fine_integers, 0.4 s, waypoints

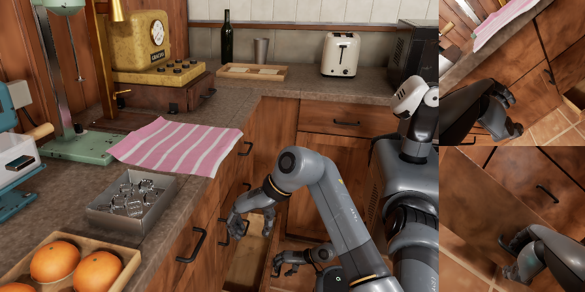R 369 -169 168, 35 0 -94, 94 0 35, 30, tips 16 25 123, 26 70 125, 6 73 125, -15 71 122. L 430 292 781, -8 0 -100, -100 0 8, 42, tips 17 -18 124, 26 -76 124, 6 -76 125, -15 -76 121. Camera 328 882 1301, 27 -85 -44, -96 -29 -1
36937,-16860,16849,20235,20270,3746,3005,1650,2493,12323,2562,7007,12493,560,7289,12507,-1475,7132,12166,43017,29228,78120,21851,-21760,-906,4186,1677,-1772,12383,2620,-7602,12440,560,-7613,12457,-1523,-7649,12102

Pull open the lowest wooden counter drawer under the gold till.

35998,-17766,20637,20097,20505,3692,3141,1648,2278,12423,2565,7045,12400,560,7124,12498,-1459,6910,12054,43013,29231,78137,21851,-21763,-903,4165,1685,-1745,12385,2621,-7528,12486,560,-7617,12386,-1574,-7716,12098
